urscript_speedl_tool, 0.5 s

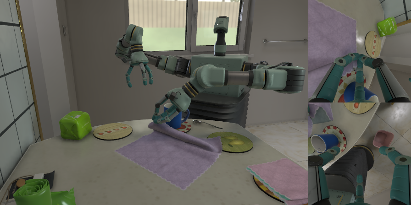R -61 223 1028, 14 97 -20, -29 24 93, 105, tips 0 -61 147, 53 30 146, -52 30 147. L 7 302 756, -74 67 3, -67 -74 3, 0, tips 0 5 148, 8 -3 148, -7 -4 148. Camera 393, 0 30 95, 100 1 0

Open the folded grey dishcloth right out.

speedl(in_tool([-0.001, 0.000, 0.000, 0.00, 0.00, 0.00]), a=5) # right
rq_move(66) # right
set_thumb([0.000, 0.000, 0.000]) # right
set_index([0.000, 0.000, 0.000]) # right
set_middle([0.000, 0.000, 0.000]) # right
speedl(in_tool([0.019, 0.047, 0.050, -0.02, 0.29, -0.28]), a=5) # left
rq_move(254) # left
set_thumb([0.000, 0.000, 0.000]) # left
set_index([0.000, 0.000, 0.000]) # left
set_middle([0.000, 0.000, 0.000]) # left
